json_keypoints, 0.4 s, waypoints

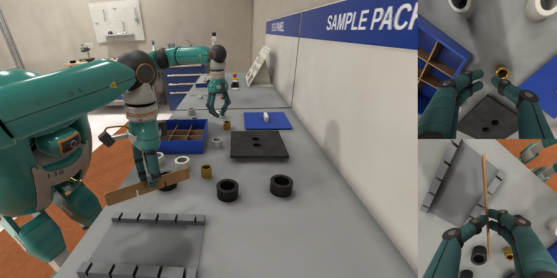R 543 -76 957, -5 -4 -100, -81 59 2, 0, tips 0 -7 145, 12 7 146, -12 7 146. L 516 450 933, 0 -2 -100, 61 79 -2, 13, tips 0 16 145, 12 -15 146, -12 -14 146. Base. Camera 831 -398 1247, -36 83 -43, 93 37 -5
{"right": {"points": [549.1, -72.2, 1076.7, 550.6, -82.3, 956.7, 534.5, -70.5, 957.2], "thumb": [0.0, -7.0, 144.7], "index": [11.5, 6.8, 146.1], "middle": [-11.5, 6.9, 145.8]}, "left": {"points": [515.7, 452.5, 1052.8, 526.1, 462.6, 932.6, 505.8, 436.6, 933.1], "thumb": [0.0, 15.6, 145.3], "index": [11.5, -14.5, 146.2], "middle": [-11.5, -14.4, 146.0]}, "base": [0.0, 0.0, 0.000]}

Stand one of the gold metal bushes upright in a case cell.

{"right": {"points": [523.6, -16.5, 1076.8, 522.9, -30.4, 957.2, 517.2, -11.2, 956.7], "thumb": [0.0, 17.6, 129.7], "index": [11.5, -12.7, 136.2], "middle": [-11.5, -10.7, 136.3]}, "left": {"points": [531.3, 464.9, 1048.8, 543.3, 476.2, 928.8, 519.7, 452.9, 928.9], "thumb": [0.0, 14.8, 145.3], "index": [11.5, -14.6, 146.2], "middle": [-11.5, -13.9, 146.0]}, "base": [0.0, 0.3, 0.000]}
